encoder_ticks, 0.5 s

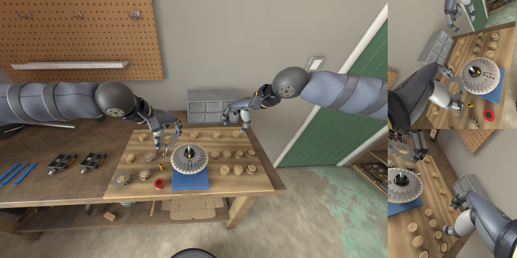R joints 117 51 -106 112 94 -54 22, 523 -140 226, 1 0 -100, 77 64 0, 53, tips 15 13 124, 24 81 126, 6 81 126, -10 40 66, -21 39 59. L joints 118 50 -104 127 83 -58 43, 455 103 215, 2 2 -100, -79 61 0, 74, tips 15 -1 125, 24 -89 125, 6 -90 125, -10 -41 61, -22 -40 55. Torso joints 703. Base. Camera 135 2 543, 75 3 -66, 3 -100 0
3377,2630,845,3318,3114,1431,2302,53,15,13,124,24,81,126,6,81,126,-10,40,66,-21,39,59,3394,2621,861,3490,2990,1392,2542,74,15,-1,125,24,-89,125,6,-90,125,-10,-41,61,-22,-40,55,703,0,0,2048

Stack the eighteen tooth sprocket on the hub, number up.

3378,2628,845,3319,3112,1430,2306,54,15,13,124,24,82,126,6,81,126,-10,40,66,-21,39,59,3389,2439,869,3493,2891,1334,2823,59,15,-4,125,24,-88,126,6,-88,125,-10,-41,60,-21,-40,55,704,0,0,2048
